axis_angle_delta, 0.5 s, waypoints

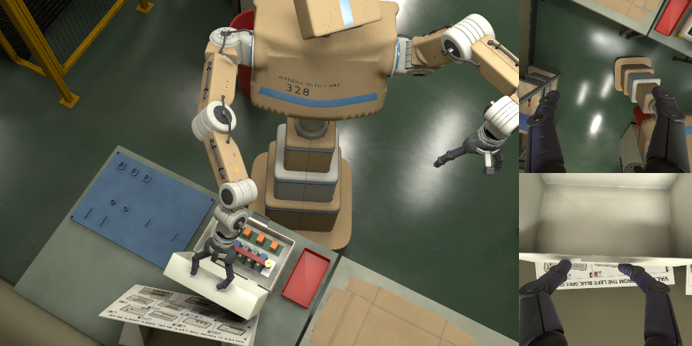R 659 -272 268, 53 -23 -82, 40 92 0, 66, tips 0 -57 146, 0 26 147. L 378 375 517, 0 0 -100, 0 -100 0, 126, tips 0 75 146, 0 -74 147. Base. Camera 1003 -90 1718, -43 -5 -90, -8 100 -1

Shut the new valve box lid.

right position: -1.3 0.5 0.4; rotation: -0.45 0.90 0.02 0.3; gripper: 5.6; thumb: 0.0 0.0 0.0; index: 0.0 -1.0 0.0
left position: 0.0 0.0 0.0
base: 0.0 0.0 0.0
